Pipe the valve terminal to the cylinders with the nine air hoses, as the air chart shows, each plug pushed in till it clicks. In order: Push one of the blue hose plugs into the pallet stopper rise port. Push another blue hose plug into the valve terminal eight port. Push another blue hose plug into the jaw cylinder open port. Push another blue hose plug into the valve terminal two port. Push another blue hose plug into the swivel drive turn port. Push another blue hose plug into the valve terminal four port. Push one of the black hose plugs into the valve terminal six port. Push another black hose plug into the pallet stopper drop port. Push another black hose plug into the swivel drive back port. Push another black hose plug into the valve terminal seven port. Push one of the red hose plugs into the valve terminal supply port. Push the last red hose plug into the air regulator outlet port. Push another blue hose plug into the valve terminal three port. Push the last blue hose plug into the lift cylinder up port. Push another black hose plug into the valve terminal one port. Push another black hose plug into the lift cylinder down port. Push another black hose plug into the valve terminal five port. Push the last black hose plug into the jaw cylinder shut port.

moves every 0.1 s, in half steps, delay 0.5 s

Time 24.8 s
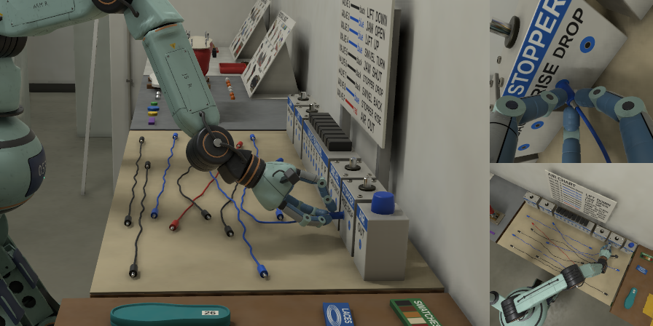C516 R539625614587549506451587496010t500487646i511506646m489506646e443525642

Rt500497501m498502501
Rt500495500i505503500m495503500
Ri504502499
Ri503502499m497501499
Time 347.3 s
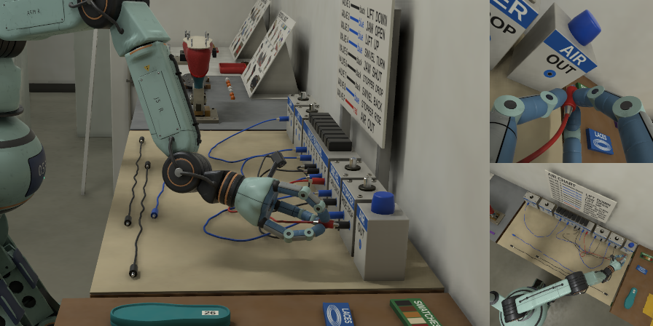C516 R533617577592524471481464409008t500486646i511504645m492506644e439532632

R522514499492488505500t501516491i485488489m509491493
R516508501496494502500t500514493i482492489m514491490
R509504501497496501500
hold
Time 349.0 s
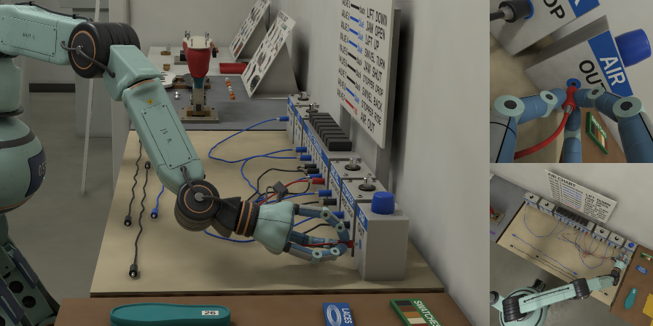C516 R542626577597523498511448415008t500486646i510505645m492506644e436553625

R507500500t500520489i477488483m520487485
R507500500t500521488i476487482m521486484
hold
hold
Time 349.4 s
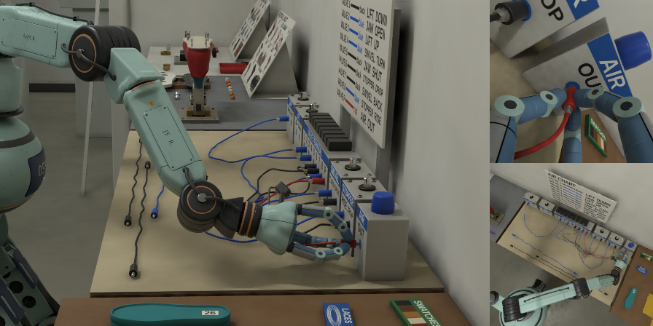C516 R543625577597523498511448415008t500486646i510505645m492506644e436554625

R509500501
R511500502
R512500503
R514500504
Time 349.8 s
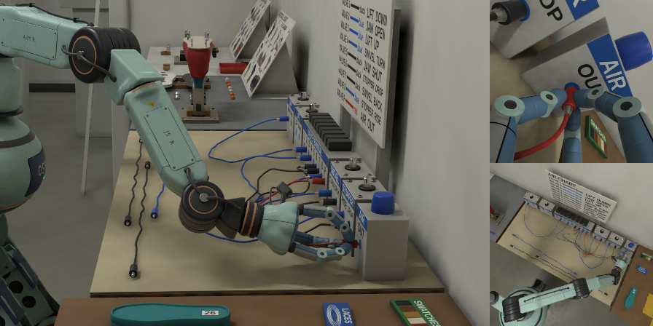C516 R544625577597523498511448415007t500486646i510505645m492506644e436555625

R515500502
R515500502
hold
hold
R508500503
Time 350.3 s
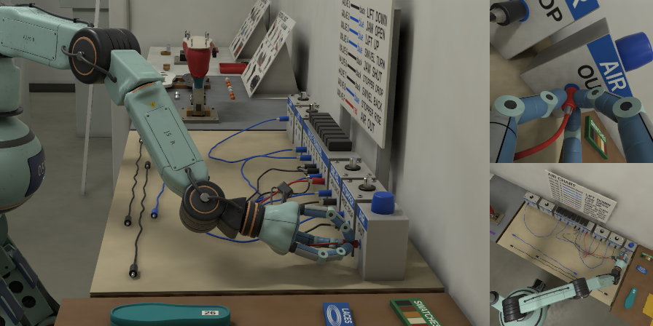C516 R544625577597523498511448415007t500486646i509505644m492506644e437555626

R505500503
R503498502
R501498503
R499498502
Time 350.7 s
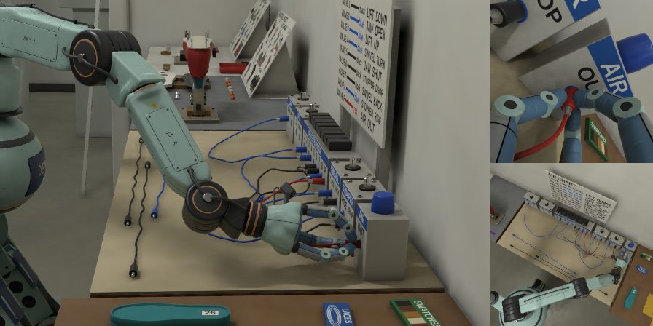C516 R545625577597523498511448415007t500486646i509505644m492506644e437556626

R497498501
hold
R497498501
hold
hold
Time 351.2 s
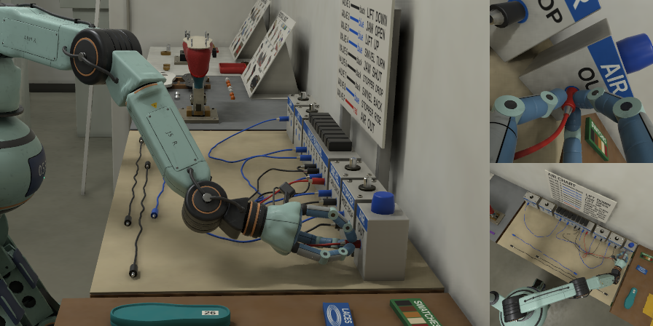C516 R545625577597523498511448415007t500486646i509505644m492506644e437555626

hold
R498500499t500518490i479488485m519488486
R498502496t500510495i489494493m509493494
R490500496t500499500i502501500m497500501
R480498494t500496501i506504502m492503503
R459490493t500496501i507504502m492503503
R446478496502504501500t500497500i506504502m493503502
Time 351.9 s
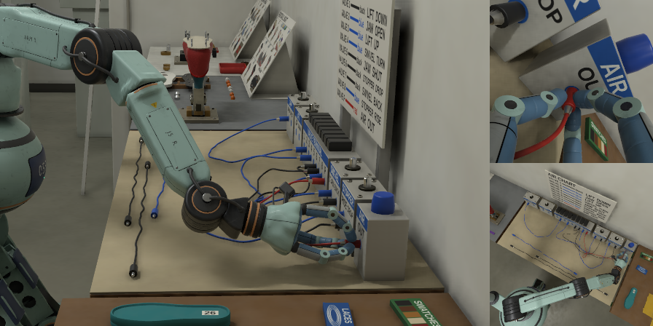C516 R545625577597523498511448415007t500486646i509505644m492506644e437555626

R459456509507516504500i503502501m497501501
R473438523509526508500t500499500m499500500
R481438533510532511500t500501500i499499500m501500500
R484452537510534511500t500501500i500499500
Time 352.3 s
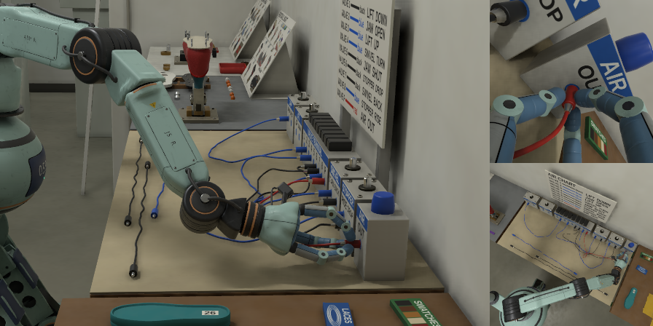C516 R542625576597523498511448415015t500483647i513507646m488508646e436551624

R481468538511534509500t500501500
R474482541512534510500t500499500
R466490547511534512500t500499500i500501500
R458494552510534511500
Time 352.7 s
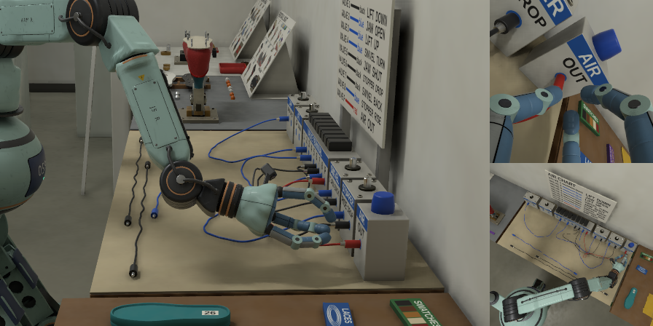C516 R534616578596526488502451413023t500481646i517510647m483510647e436534627

R449500555511534509500
R440504557512536510500
R433504557511536512500
R430504558510534511500
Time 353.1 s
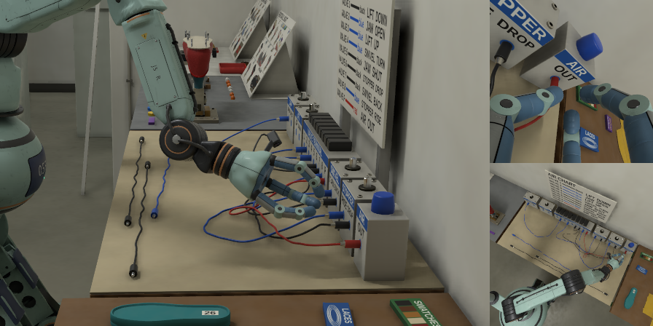C516 R529609585588534467483458411021t500482647i517509647m484510647e438516639

R430504558510534511500
R429506560510534511500
R428506561510534511500
R426506562511534509500
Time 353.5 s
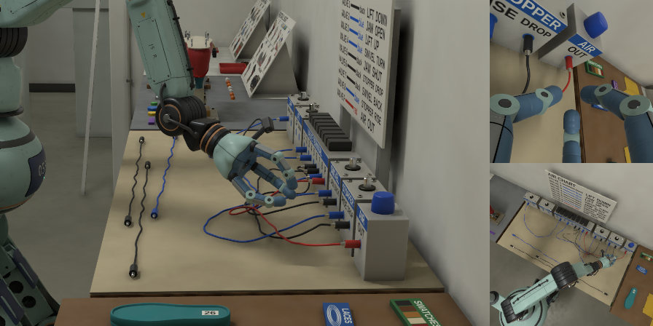C516 R515609598572545448461464415022t500481647i516510647m484510647e438502655

R422508560511532509500
R422512557510530511500
R422512560510532511500
R426510562511532509500
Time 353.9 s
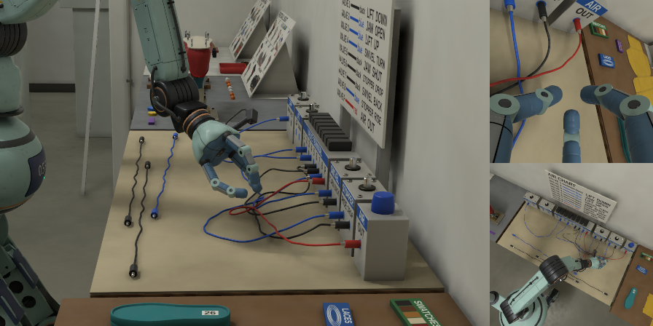C516 R502610609557553437446467423022t500481647i516510647m484510647e437496664

R428512561511532509500
R432518559510532511500
R441538553508528510500
R447558542507524507500
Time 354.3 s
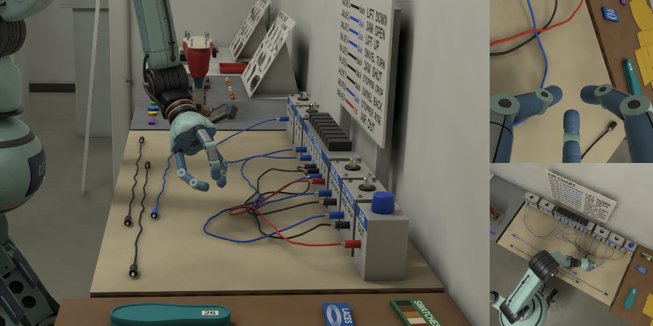C516 R482612623535562430430468437022t500481647i516510647m484510647e435490676

R459562531506520506500
R469556523504514505500
R479540515503508502500
R489524510503506502500
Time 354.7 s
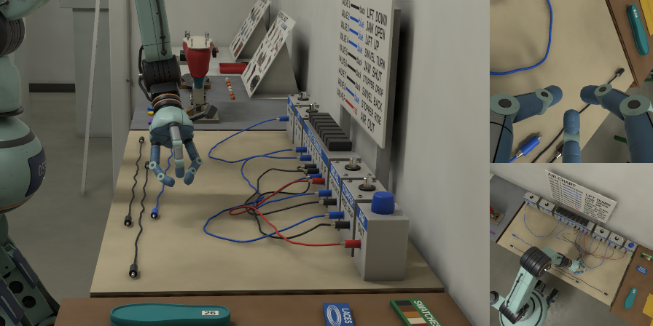C516 R466615636514569429419467452022t500481647i516510647m484510647e436489684

R497510505
R499504502
hold
hold
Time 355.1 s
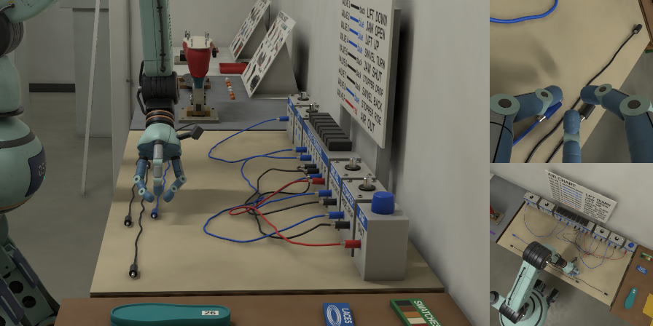C516 R457628642503571430415465461022t500481647i516510647m484510647e443498687

hold
R502504504
R504508505501502498500
R504508505
